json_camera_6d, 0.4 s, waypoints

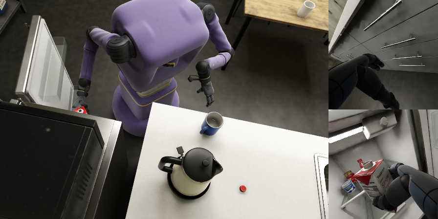R -476 35 1407, 45 89 7, -83 45 -32, 49, tips 17 12 106, 26 77 107, 7 77 107. L 231 -68 1409, -10 45 89, -57 -76 32, 83, tips 17 11 104, 26 -92 107, 7 -92 107. Camera 1919, 10 -46 -88
{"right": {"position": [-0.476, 0.035, 1.407], "rotation": [0.319, -0.086, -0.944, -0.832, 0.450, -0.323], "gripper": 0.049, "thumb": [0.017, 0.012, 0.106], "index": [0.026, 0.077, 0.107], "middle": [0.007, 0.077, 0.107]}, "left": {"position": [0.231, -0.068, 1.409], "rotation": [-0.818, 0.470, -0.331, -0.567, -0.757, 0.325], "gripper": 0.083, "thumb": [0.017, 0.011, 0.104], "index": [0.026, -0.092, 0.107], "middle": [0.007, -0.092, 0.107]}}

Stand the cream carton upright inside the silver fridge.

{"right": {"position": [-0.548, 0.161, 1.349], "rotation": [0.219, -0.055, -0.974, -0.944, 0.241, -0.226], "gripper": 0.035, "thumb": [0.020, 0.039, 0.100], "index": [0.026, 0.057, 0.103], "middle": [0.007, 0.066, 0.105]}, "left": {"position": [0.231, -0.067, 1.410], "rotation": [-0.818, 0.471, -0.331, -0.567, -0.757, 0.325], "gripper": 0.083, "thumb": [0.017, 0.011, 0.104], "index": [0.026, -0.092, 0.107], "middle": [0.007, -0.092, 0.107]}}
